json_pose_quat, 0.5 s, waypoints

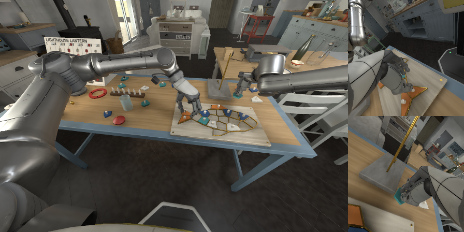R 735 -286 64, 8 1 -100, 99 -11 8, 1, tips 17 40 134, 26 57 136, 6 57 134, -11 47 60. L 526 -2 74, -6 -3 -100, 38 92 -5, 35, tips 14 -25 134, 26 -76 135, 7 -76 135, -11 -43 71. Base. Head 7 45. Camera 136 9 442, 69 9 -71, 13 -99 0
{"right": {"position": [0.735, -0.286, 0.064], "rotation": [0.023, 0.744, 0.667, 0.036], "gripper": 0.001, "thumb": [0.017, 0.040, 0.134], "index": [0.026, 0.057, 0.136], "middle": [0.006, 0.057, 0.134], "ring": [-0.011, 0.047, 0.060]}, "left": {"position": [0.526, -0.002, 0.074], "rotation": [0.026, -0.193, -0.981, 0.022], "gripper": 0.035, "thumb": [0.014, -0.025, 0.134], "index": [0.026, -0.076, 0.135], "middle": [0.007, -0.076, 0.135], "ring": [-0.011, -0.043, 0.071]}, "base": [0.000, 0.000, 0.000], "head": [0.126, 0.792]}

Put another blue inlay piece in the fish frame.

{"right": {"position": [0.639, -0.231, 0.071], "rotation": [0.021, 0.916, 0.398, 0.047], "gripper": 0.000, "thumb": [0.017, 0.053, 0.129], "index": [0.024, 0.048, 0.133], "middle": [0.006, 0.052, 0.132], "ring": [-0.011, 0.046, 0.061]}, "left": {"position": [0.507, 0.133, 0.079], "rotation": [0.016, 0.103, -0.995, 0.011], "thumb": [0.014, -0.024, 0.134], "middle": [0.006, -0.077, 0.135]}}
